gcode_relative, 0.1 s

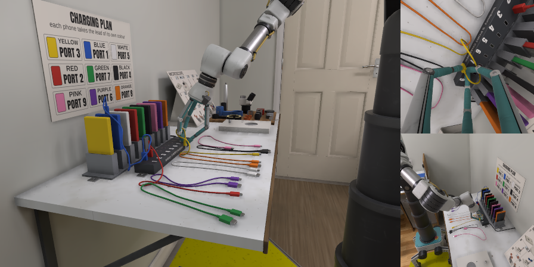R 545 -264 42, 40 5 -91, 91 -3 40, 6, tips 0 -20 200, 5 -1 199, -3 2 201. Base. Camera 214 562 286, 30 -92 -25, -95 -30 -2

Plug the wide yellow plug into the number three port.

G91 G1 X-0.8 Y0.6 Z0.0 A0.0 B0.0 C0.0 S5.9
